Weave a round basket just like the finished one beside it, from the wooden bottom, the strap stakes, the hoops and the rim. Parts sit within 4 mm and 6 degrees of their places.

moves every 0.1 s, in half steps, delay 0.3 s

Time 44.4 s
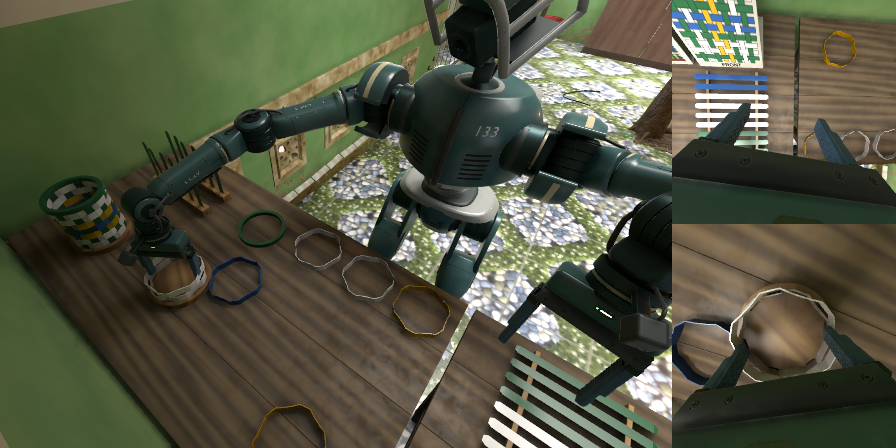C548 R402673361499599490400500505104e453608421 L567607283471592474434500575089e655573314

R500486500
R500462500
R500448500
R500448500500500500503
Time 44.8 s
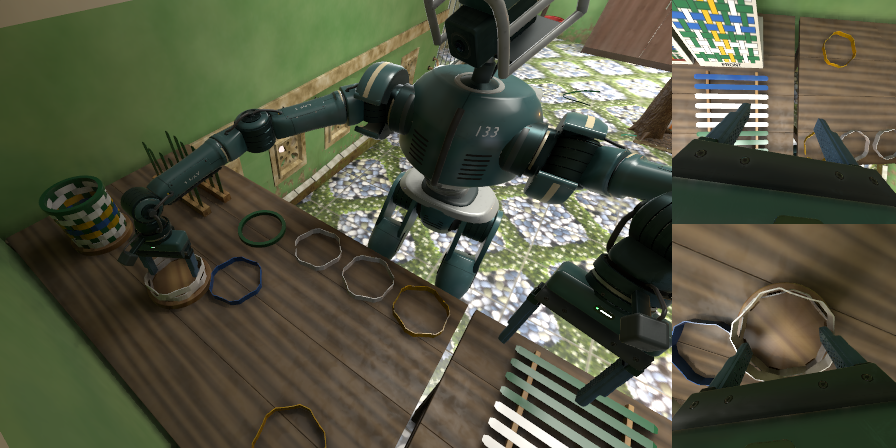C548 R402673361499599490400500505094e453608421 L567607283471592474434500575089e655573314

R500462500
R500482500500500500497
hold
hold
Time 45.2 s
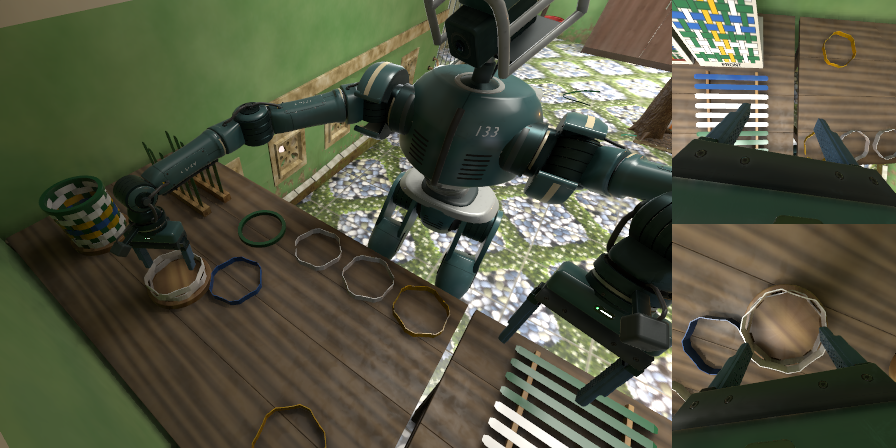C548 R402664361499599490400499505096e452604422 L567607283471592474434500575089e655573314

hold
hold
hold
hold
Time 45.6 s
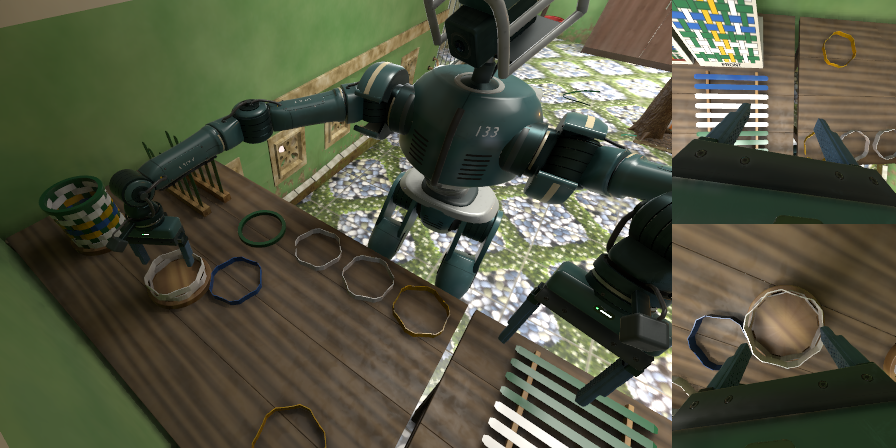C548 R402662361499599490400499505094e452603423 L567607283471592474434500575089e655573314

R517502480496502500500
R539502455489506499500e498496508
R561504430484508501500
R574504412481510502500
R580508404479510501500
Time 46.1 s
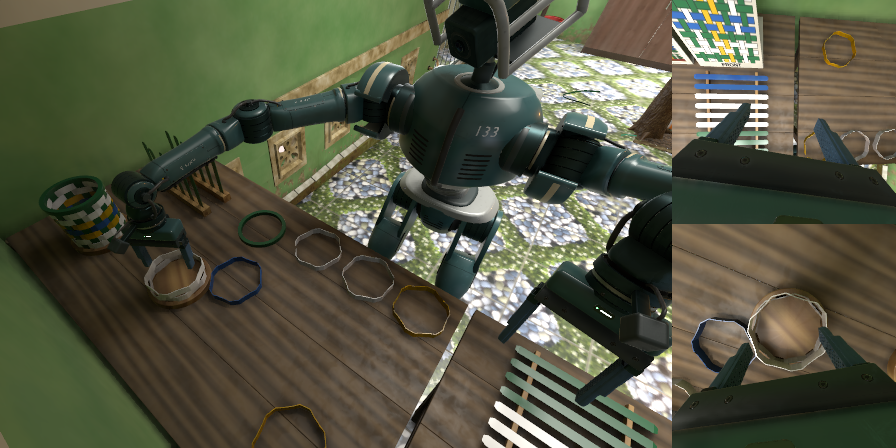C548 R405662358499599487400500506093e452603423 L567607283471592474434500575089e655573314

R582506401479510502500
R585504400478512504500
R584502401479512502500
R583502403479510502500
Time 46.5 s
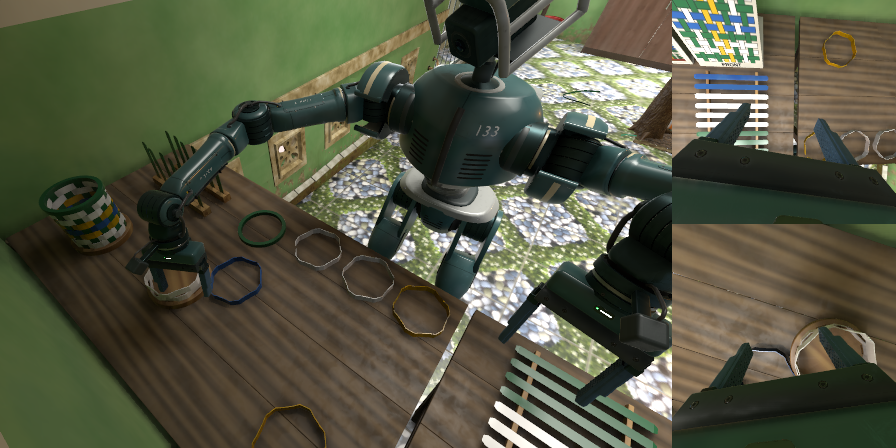C548 R420663340497597474401500514093e452603422 L567608283471592474434500575089e655573314

R583502403478510504500
R584502401478512504500
R583504403479512505500e531504439
R582504405478510507500e535500435
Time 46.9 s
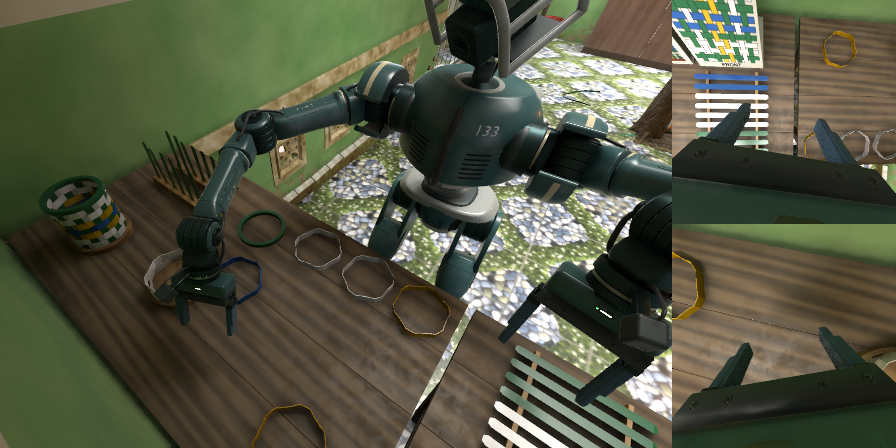C548 R438664318491591460402500522093e455605415 L567607283471592474434500575089e655573314

R582502405478510507500e544506432
R583500403478512507500
R583500403478512507500
R580504406480510508500
